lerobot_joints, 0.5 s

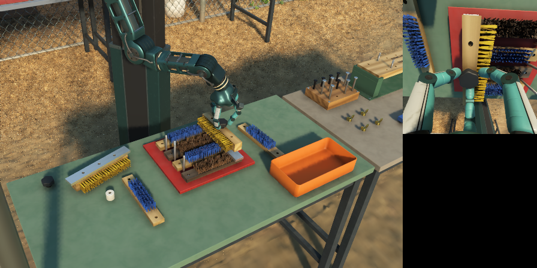R joints -86 16 83 21 -65 146, 72 453 127, 0 0 -100, 46 -89 0, 41, tips 0 -29 152, 24 14 153, -25 14 152. Torso joints 835. Base. Camera 1284 863 1044, -74 -30 -61, -40 92 4
{"j1.pos": -86.5, "j2.pos": 16.2, "j3.pos": 82.9, "j4.pos": 21.4, "j5.pos": -65.3, "j6.pos": 145.7, "grip.pos": 27, "thumb_x.pos": 0.0, "thumb_y.pos": -28.8, "thumb_z.pos": 152.5, "index_x.pos": 24.5, "index_y.pos": 14.1, "index_z.pos": 152.5, "middle_x.pos": -24.9, "middle_y.pos": 14.4, "middle_z.pos": 152.4, "t1.pos": 834.5, "forward.pos": 0.0, "left.pos": 0.0, "turn_left.pos": 0.0}

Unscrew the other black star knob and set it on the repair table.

{"j1.pos": -83.5, "j2.pos": 19.6, "j3.pos": 77.6, "j4.pos": 34.2, "j5.pos": -76.0, "j6.pos": 119.9, "grip.pos": 12, "thumb_x.pos": 0.0, "thumb_y.pos": -6.7, "thumb_z.pos": 143.6, "index_x.pos": -2.5, "index_y.pos": -1.0, "index_z.pos": 137.7, "middle_x.pos": 1.5, "middle_y.pos": -1.0, "middle_z.pos": 138.4, "t1.pos": 834.5, "forward.pos": 0.0, "left.pos": 0.2, "turn_left.pos": 0.0}
